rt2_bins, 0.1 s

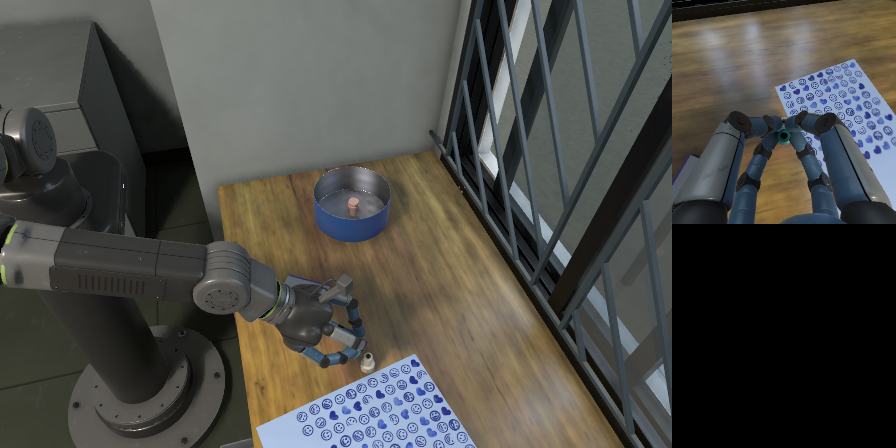R 527 -431 845, 70 -14 -70, -62 -60 -50, 14, tips 0 -14 144, 13 0 143, 3 16 145, -16 -3 145. Camera 395 -815 1540, 18 66 -73, 97 -25 0

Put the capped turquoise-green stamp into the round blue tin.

0 132 138 138 128 128 128 255 128 128 128 128 128 128 128 128 128 128 128 128
